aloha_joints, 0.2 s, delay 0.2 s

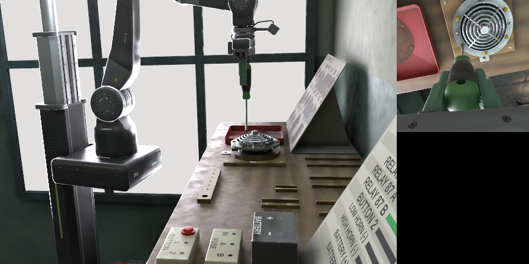R joints -8 22 79 0 79 2, 522 -5 221, 0 0 -100, 10 -99 0, 31. Torso joints 424. Base. Camera 893 -1253 378, -38 90 -23, 93 38 -4
[-0.132, 0.380, 1.382, -0.003, 1.377, 0.029, 0.29, 0.424, 0.000, 0.000, 0.000]

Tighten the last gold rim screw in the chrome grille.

[-0.135, 0.383, 1.386, 0.003, 1.369, 0.919, 0.20, 0.424, 0.000, 0.000, 0.000]
